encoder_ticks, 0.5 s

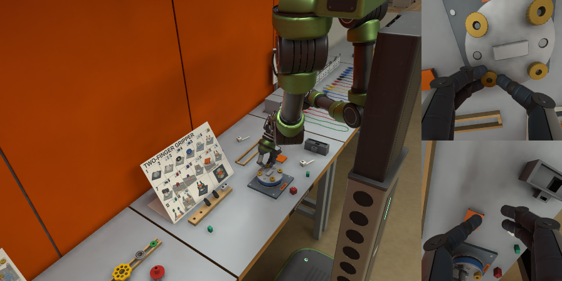R joints 32 -18 102 38 -68 108, 363 -321 921, 0 0 -100, -86 -51 0, 27, tips 0 -23 146, 12 21 146, -12 22 146. L joints -54 18 54 -31 -98 -49, 373 -85 873, -1 0 -100, 27 96 0, 13, tips 0 15 144, 12 -15 146, -12 -17 146. Torso joints 844. Base. Camera -292 983 1883, 57 -60 -56, -76 -64 -10
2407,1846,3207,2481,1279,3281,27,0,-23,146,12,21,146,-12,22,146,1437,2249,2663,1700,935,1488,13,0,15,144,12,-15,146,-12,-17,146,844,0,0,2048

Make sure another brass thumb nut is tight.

2407,1845,3207,2481,1279,3280,27,0,-22,146,12,21,147,-12,21,146,1418,2195,2740,1619,1041,1292,0,0,-12,129,12,9,135,-12,8,135,844,0,0,2048
